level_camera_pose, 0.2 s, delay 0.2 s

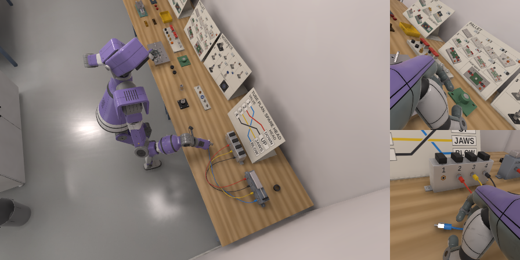R 102 1472 653, 14 90 41, 95 0 -32, 16, tips 17 25 106, 17 69 108, 6 44 74, -10 40 66. L -242 1368 1328, 90 44 -9, -10 2 -99, 16, tips 17 -25 106, 17 -69 108, 6 -43 74, -10 -40 66. Base. Camera 1514, 2 89 45, 100 -2 0
R525868413514590541595500468016t500500500i500500500m500500500r500500500 L440842582590544491490502401016t500500500i500500500m500500500r500500500 B500500500

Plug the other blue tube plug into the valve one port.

R527870414512590542596500473017r500500499 Lt500501500i501500500m500500499
